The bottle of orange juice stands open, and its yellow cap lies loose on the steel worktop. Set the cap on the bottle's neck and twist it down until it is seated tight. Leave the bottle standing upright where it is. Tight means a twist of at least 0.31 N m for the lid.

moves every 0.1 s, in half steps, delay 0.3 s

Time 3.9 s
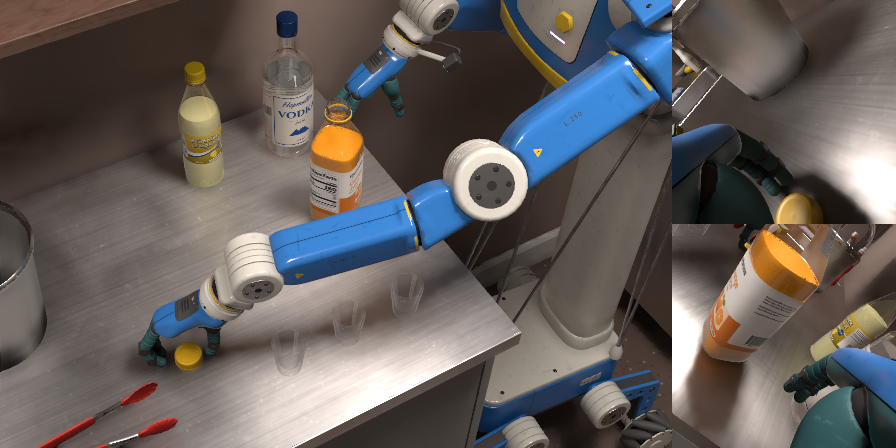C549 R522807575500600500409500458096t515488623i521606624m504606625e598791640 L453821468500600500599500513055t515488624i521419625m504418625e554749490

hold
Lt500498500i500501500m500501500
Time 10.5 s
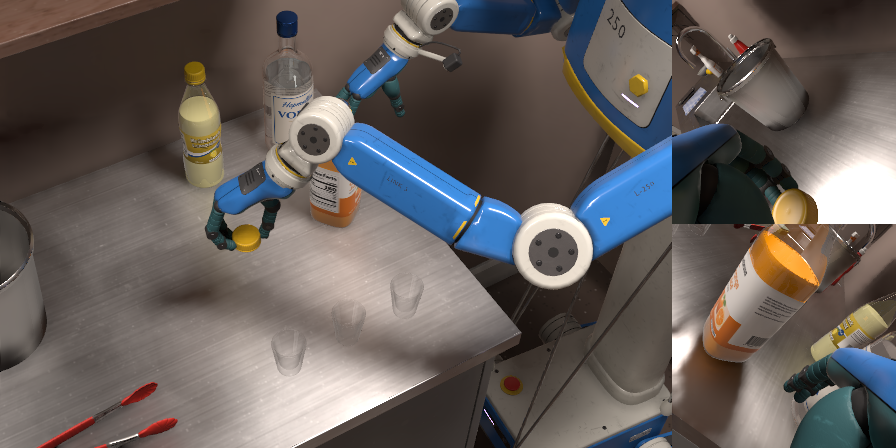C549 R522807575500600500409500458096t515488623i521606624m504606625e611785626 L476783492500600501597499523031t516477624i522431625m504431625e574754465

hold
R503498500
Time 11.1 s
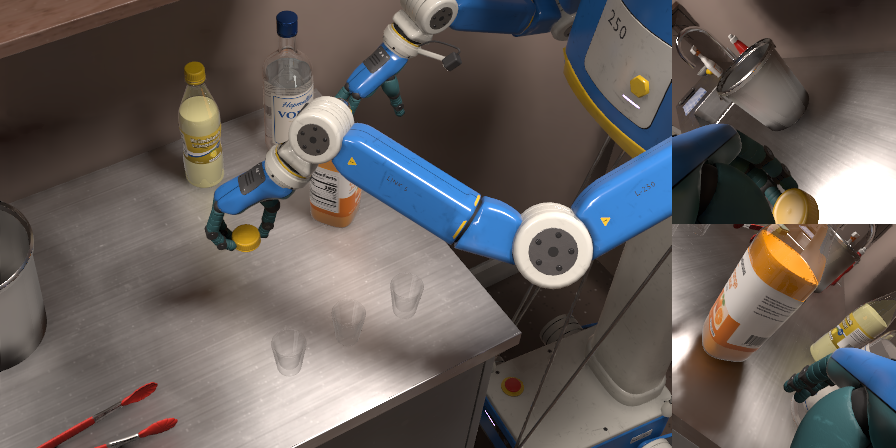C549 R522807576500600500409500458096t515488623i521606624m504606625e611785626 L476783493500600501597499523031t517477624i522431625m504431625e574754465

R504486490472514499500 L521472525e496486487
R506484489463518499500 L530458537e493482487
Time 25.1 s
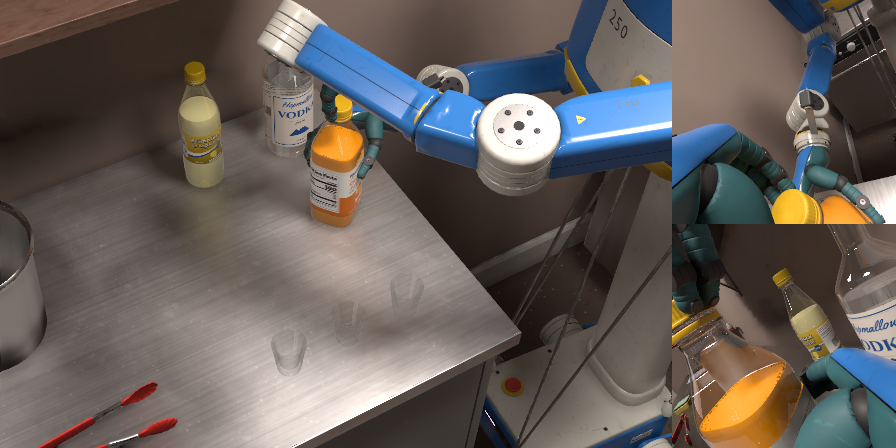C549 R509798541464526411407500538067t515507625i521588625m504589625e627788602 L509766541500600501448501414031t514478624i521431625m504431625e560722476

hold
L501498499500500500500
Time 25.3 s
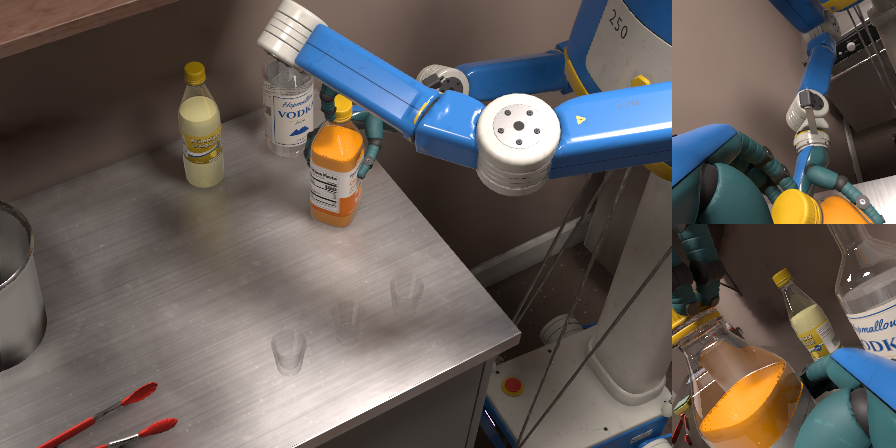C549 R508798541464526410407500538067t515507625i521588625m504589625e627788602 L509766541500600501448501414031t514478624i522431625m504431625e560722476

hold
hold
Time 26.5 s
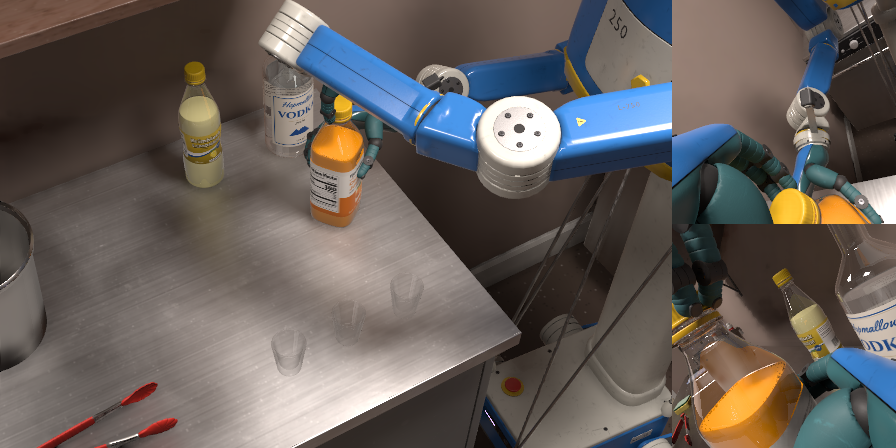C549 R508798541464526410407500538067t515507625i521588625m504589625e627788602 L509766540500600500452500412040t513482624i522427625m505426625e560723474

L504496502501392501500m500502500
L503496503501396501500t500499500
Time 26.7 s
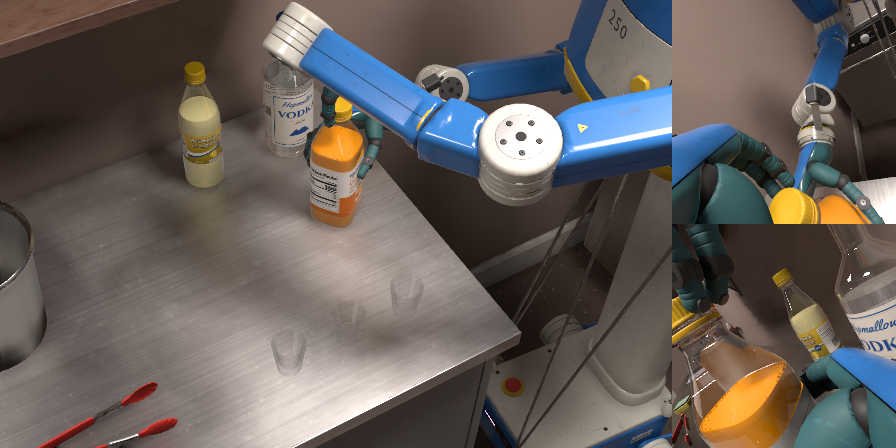C549 R508798541464526410407500538067t515507625i521588625m504589625e627788602 L508766541500600499479499402052t515487624i521420625m504419625e562725465

L503498506503402500500i500501500e515482461
L503498506503404500500
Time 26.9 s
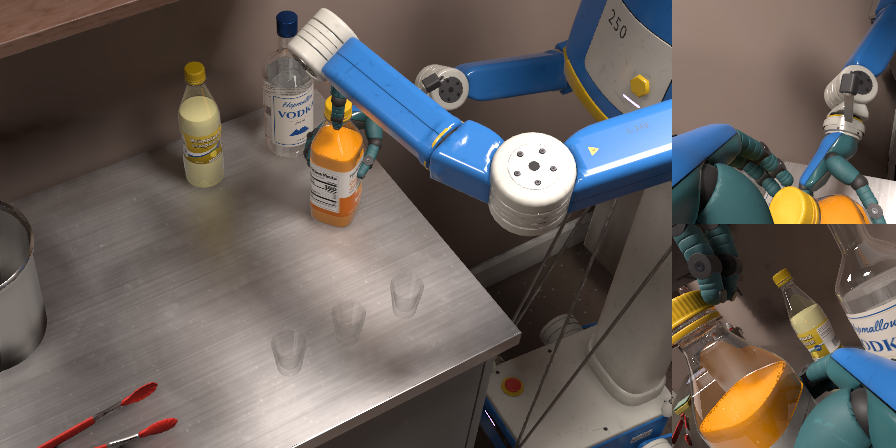C549 R509798541464526411407500538067t515507625i521588625m504589625e627789602 L509766541500600499508499400052t515487624i521420625m504419625e565723457

L501498504501402499500
L500496503500402500500e490494521
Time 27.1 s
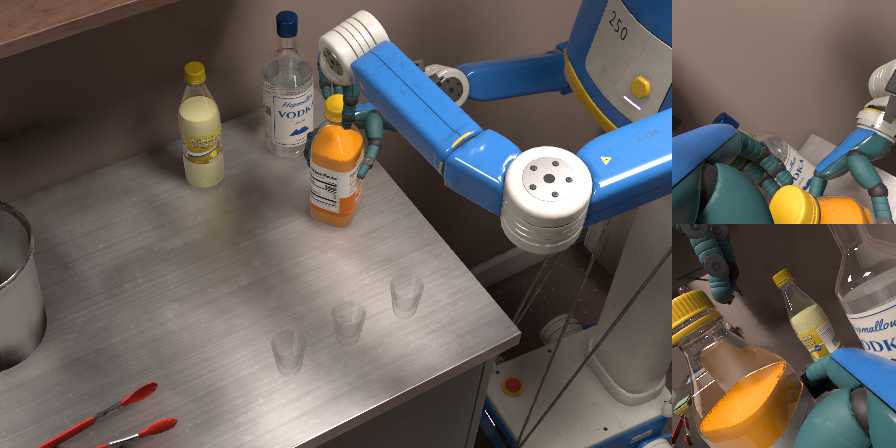C549 R509798541464526411407500538067t515507625i521588625m504589625e627788602 L509766541500600499549499413051t515486624i521420625m504420625e567721452

L500496503500394500500
L499496501501388501500
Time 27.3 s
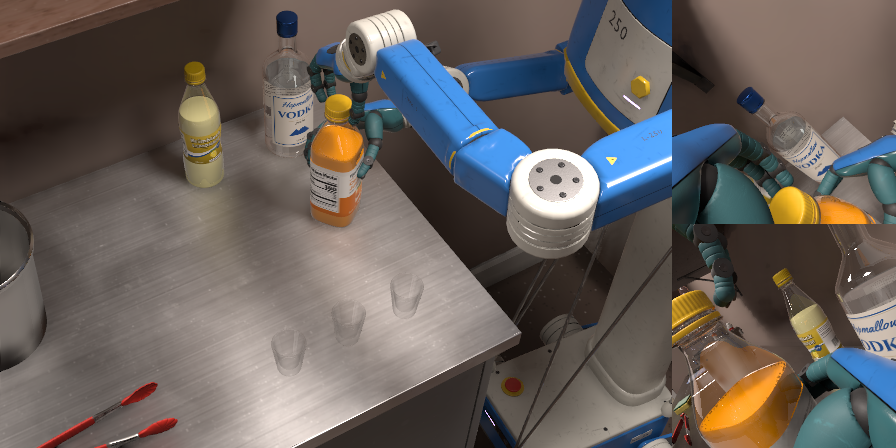C549 R509798541464526410407500538067t515507625i521588625m504589625e627788602 L509766541500600500575499434050t515486624i521421625m504420625e567719452

L496496501500384503500
L497498500499392501500e474498586
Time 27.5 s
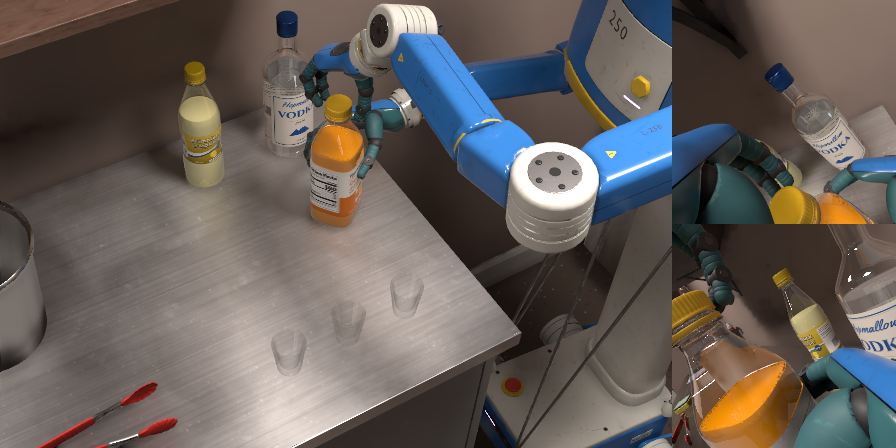C549 R509798541464526411407500538067t515507625i521588625m504589625e627788602 L509766541501600500593499463050t515486624i521421625m504420625e565719455

L500498500497426500500
hold
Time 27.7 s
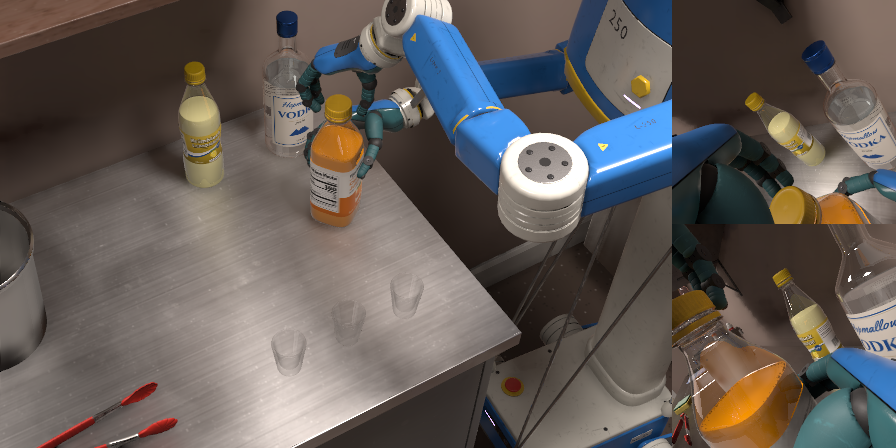C549 R509798541464526411407500538067t515507625i521588625m504589625e627788602 L508766541500600501600500502050t515486624i521421625m504420625e562720462

L503498497
L503496497500500500500
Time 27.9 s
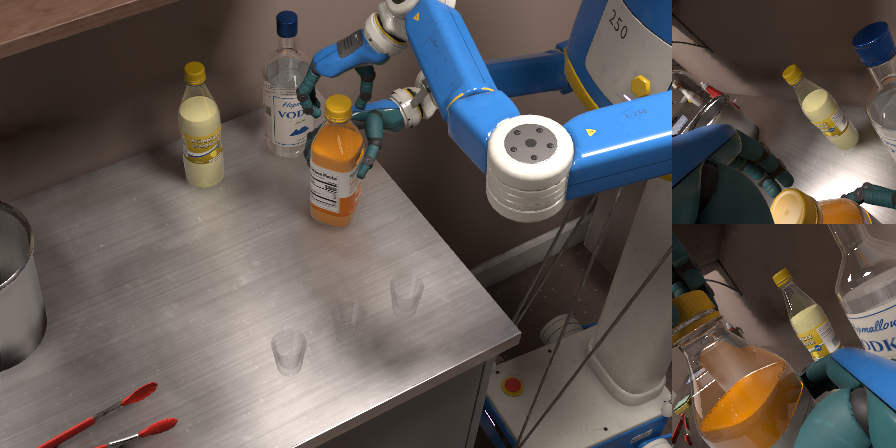C549 R508798541464526410407500538067t515507625i521588625m504589625e627788602 L508766542499600501596500528050t515486624i521421625m504420625e560719470

hold
L503498500t500495500i500505500m500505500
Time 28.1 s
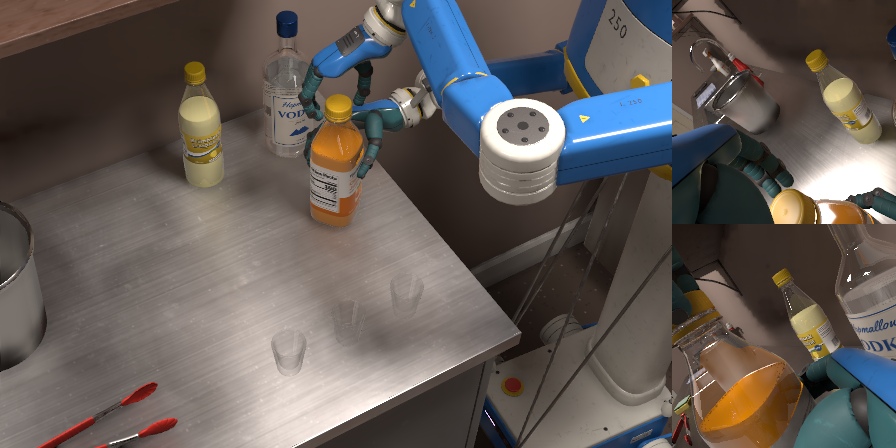C549 R508798541464526410407500538067t515507625i521588625m504589625e627788601 L508766542500600500594500534050t515486624i521421625m504420625e560719471

hold
Lt500495500i500505500m500505500
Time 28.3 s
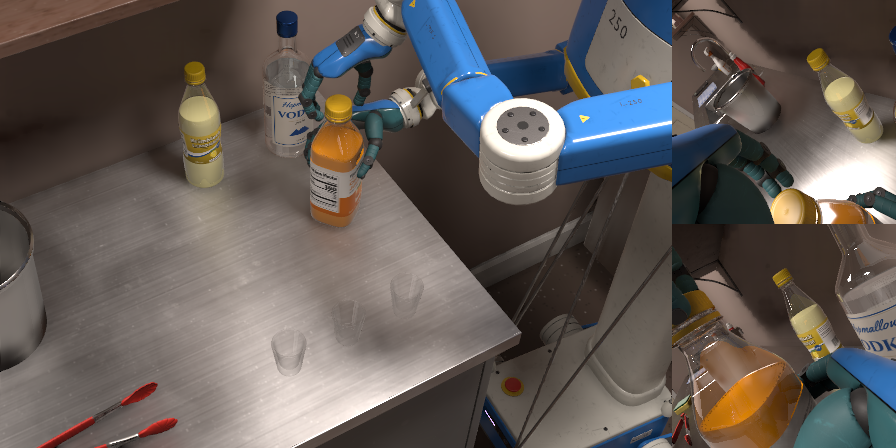C549 R509798541464526411407500538067t515507625i521588625m504589625e627788602 L508766541500600500594500534050t515486624i521421625m504420625e560719471

Lt500496500i500505500m500505500
Lt500496500i500505500m500505500
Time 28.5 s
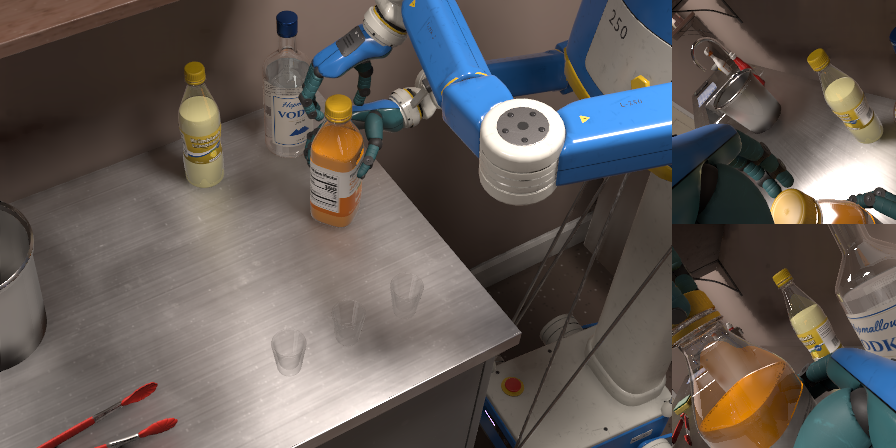C549 R508798541464526410407500538067t515507625i521588625m504589625e627788602 L508766542500600500594500534045t515484624i521424626m504423625e560719471

Li500505500m500505500
Lt500499500i500501500m499500500
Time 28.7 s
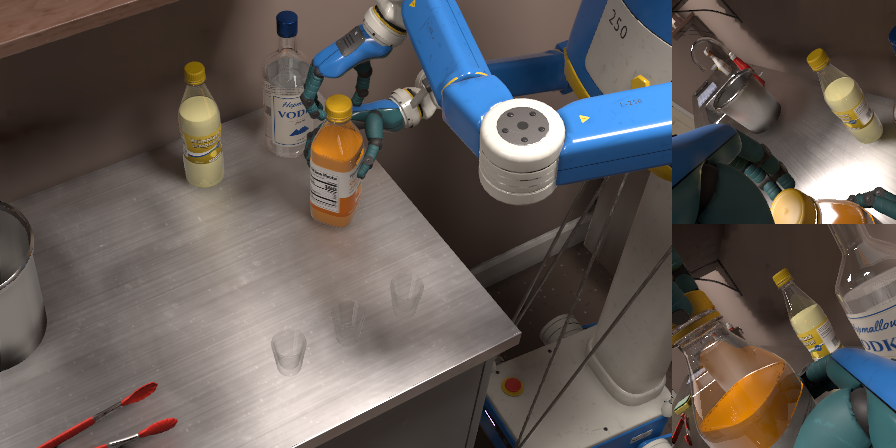C549 R508798541464526410407500538067t515507625i521588625m504589625e627788602 L508766542500600500594500534038t515480624i521427625m504427625e560719471

Lt501486497i500509497m500504498
Lt502472492i499518495m500509497
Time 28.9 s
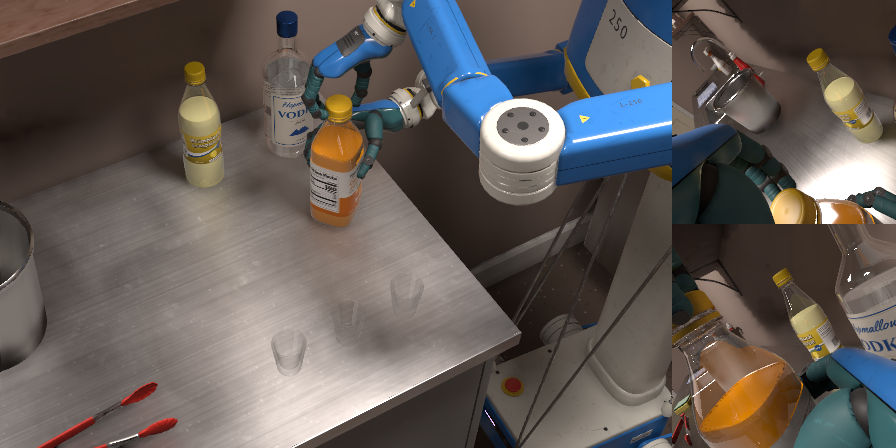C549 R508798541464526410407500538067t515507625i521588625m504589625e627788602 L508766542500600500594500534033t515478624i521430625m504429625e560719471

Lt503464487i499523492m501512496
L503496500500522500500
L504496499500564500500t503464487i499524492m500513496
L506498497500598500500
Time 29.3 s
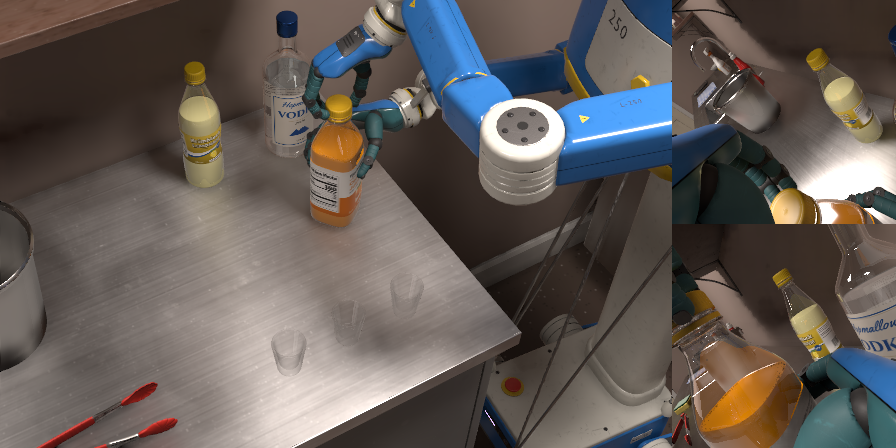C549 R508798541464526410407500538067t515507625i521588625m504589625e627788602 L508766542500600500594500534032t515477624i521431625m504430625e560720471

L507498496501610499500e529498414
L507496496501608499500e527496430
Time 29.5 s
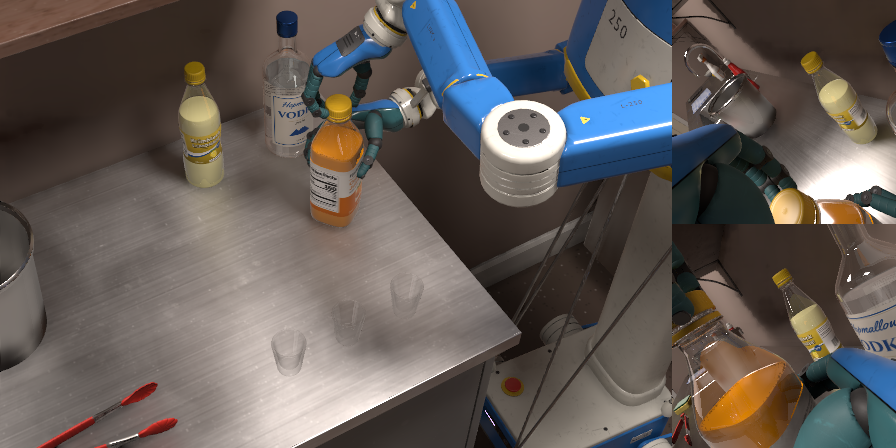C549 R508798542464526410407500538067t515507625i521588625m504589625e627788602 L508766542500600500599500517031t515477624i521431625m504430625e561719467

L506496497503604500500e521494450
L506498497501600501500e515494466
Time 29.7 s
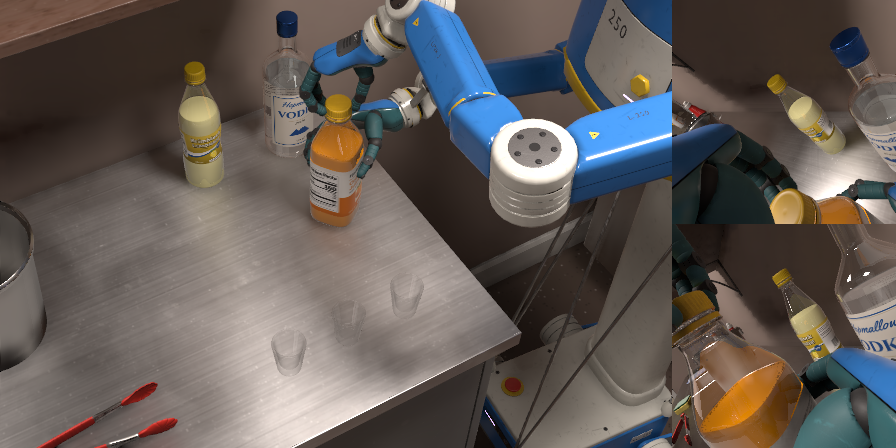C549 R508798541464526411407500538067t515507625i521588625m504589625e627788602 L508766542500600499595500470031t516477624i521431625m503430625e564719458

L504496496501596501500
L504496496500596500500
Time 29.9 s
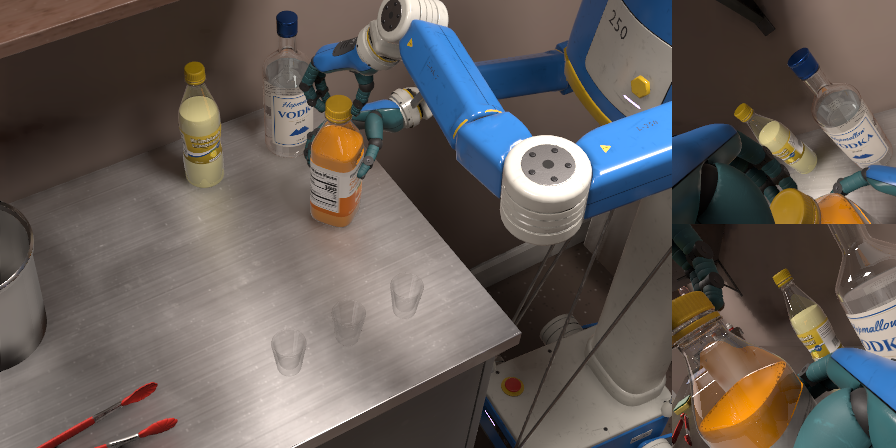C549 R509798541464526411407500538067t515507625i521588625m504589625e627788602 L509766542500600499584500446031t516477624i521431625m503430625e566719453

L502496496501596499500
L503496497501600499500
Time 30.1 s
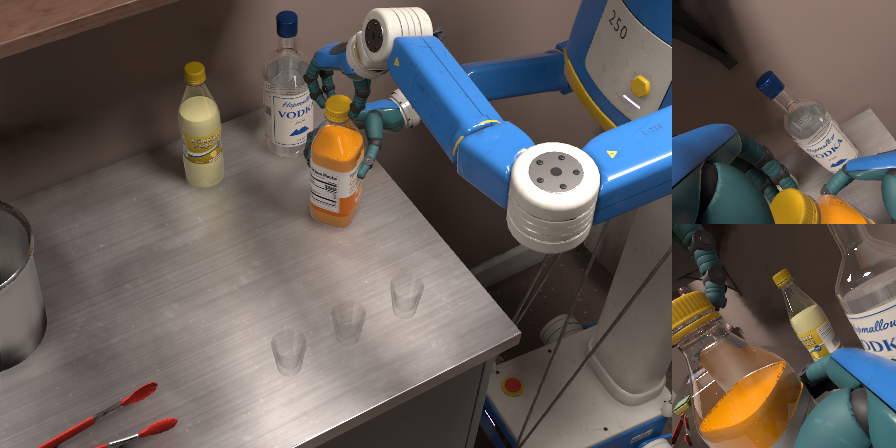C549 R509798541464526411407500538067t515507625i521588625m504589625e627788602 L509766541499600500555500417031t516477624i521431625m503430625e567718451

L503496497501588499500
L504496499500566500500e483496546
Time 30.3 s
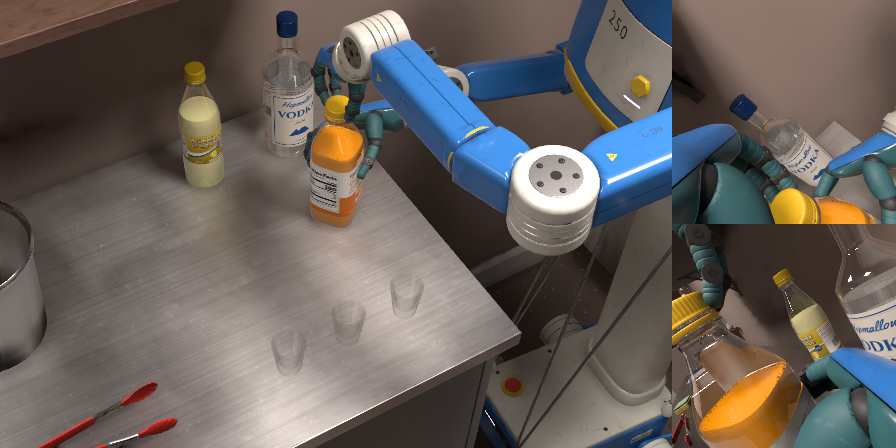C549 R508798541463526411407500538067t515507625i521588625m504589625e627788601 L509766541499600500533500406031t516477624i521431625m503430625e566721454

L504496499499548501500
L503496497499542501500
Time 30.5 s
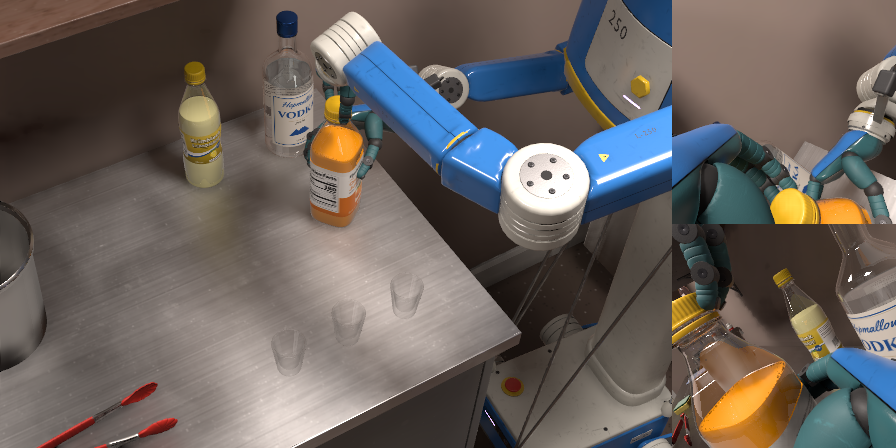C549 R508798541464526411407500538067t515507625i521588625m504589625e627788601 L509766541500600501501501400031t517477624i521431625m503430625e564724459

L503496497500540500500t497465487i499526491
L503496497500540500500
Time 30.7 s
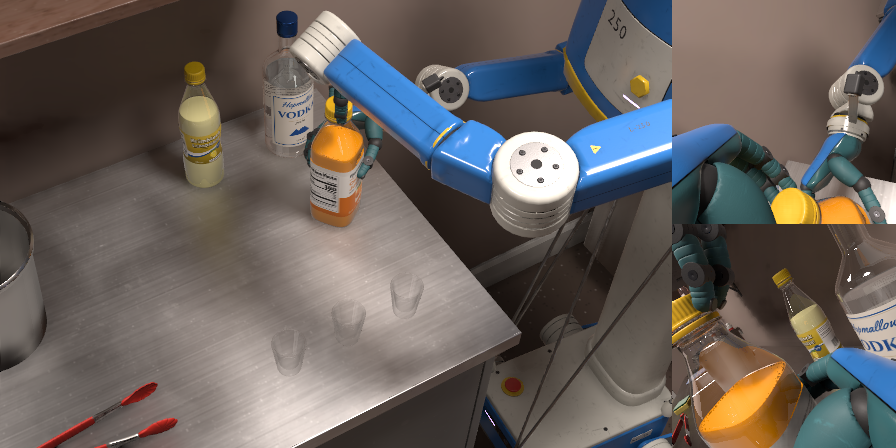C549 R509798541463526411408500538067t515507625i521588625m504589625e628788601 L509766541500600500481500402030t520476624i521430625m503431625e563722463

L503494497500532500500t494466487m502512496
hold
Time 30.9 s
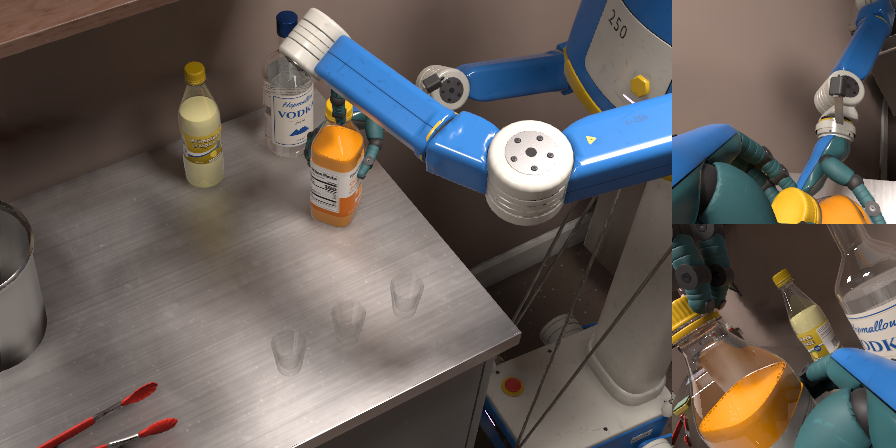C549 R509798541463526411408500538067t515507625i521588625m504589625e628788601 L509766541500600501472501404030t521476624i520430625m502431625e561722467

Lt492466487
L506496497
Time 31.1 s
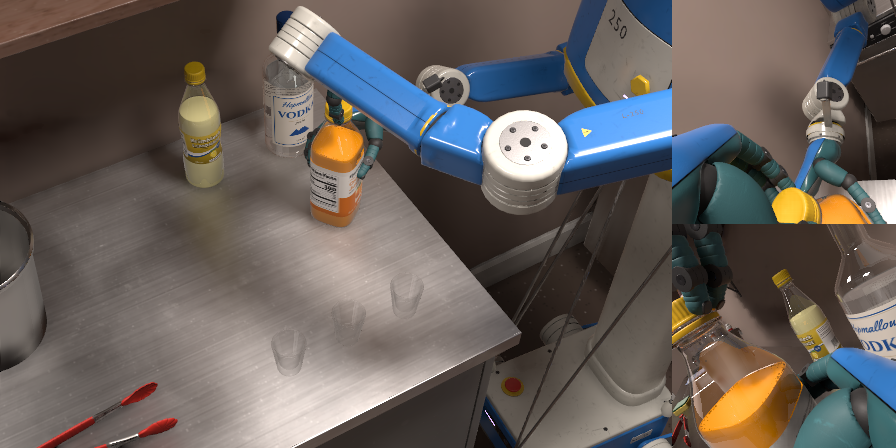C549 R508798541463526411408500538067t515507625i521588625m504588625e628788601 L509766541500600501461501408030t522476624i519430625m502432625e561722471

Lt491466486
R501496499500500500500
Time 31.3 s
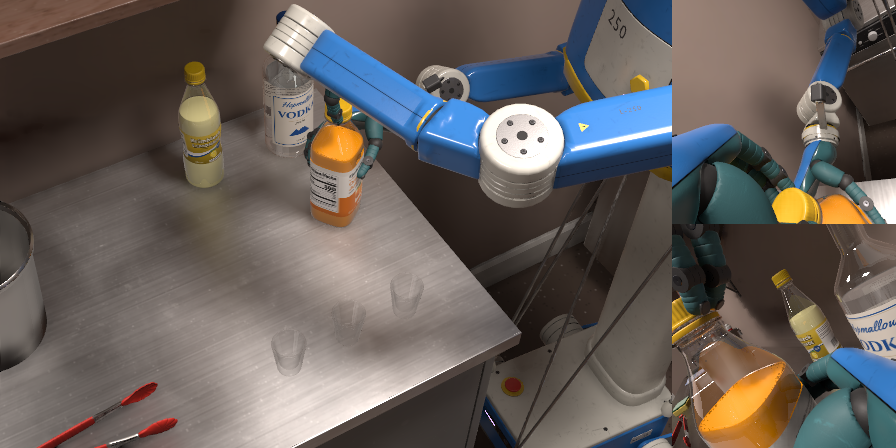C549 R508798541463526411408500539067t516507625i521588625m504588625e628788601 L509766541500600501459501409030t522476624i519430625m502432625e560722471

Lt490466486
hold
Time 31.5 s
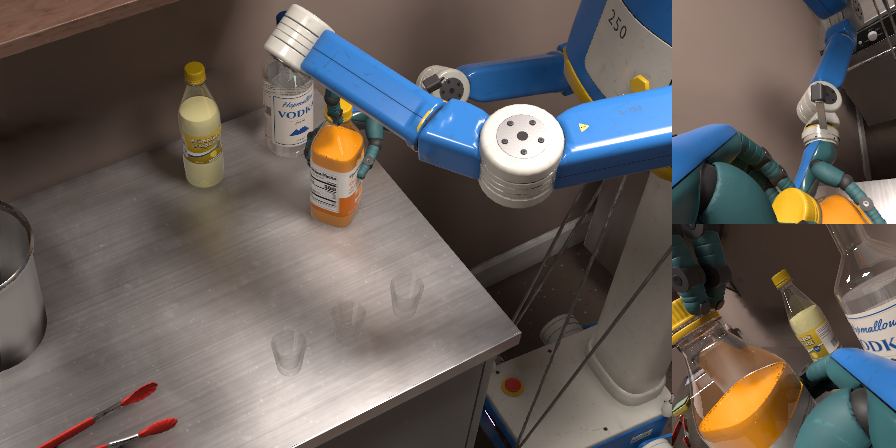C549 R509798541463526411408500539067t515507625i521588625m504588625e628788601 L509766541500600501459501409030t522476624i519430625m502432625e560722471

Rt500540492i500473497m501485498 Lt489466486m503512495
Rt500533495i500478498m501488499 Lt493472490i501521493m502510496
